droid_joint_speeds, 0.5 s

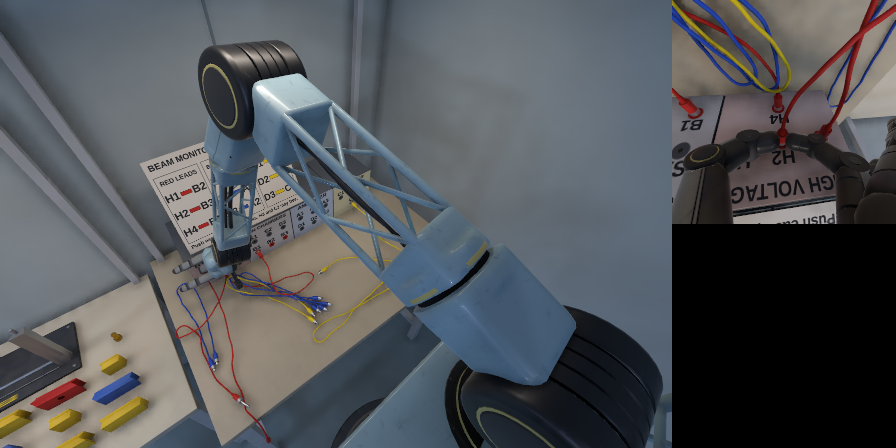R joints -3 67 10 99 18 -23 -98, 837 147 104, 58 8 -81, 6 99 14, 6, tips 0 -17 158, 30 127 155, 0 12 161, -30 126 156. Torso joints 817. Camera 142 217 952, 51 -42 -75, -64 -77 0

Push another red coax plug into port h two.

[0.00, 0.00, 0.00, 0.00, 0.00, 0.00, 0.00, 0.95, 0.000, -0.034, 0.021, 0.000, 0.000, 0.000, 0.000, 0.053, 0.036, 0.000, -0.001, 0.002, 0.000]
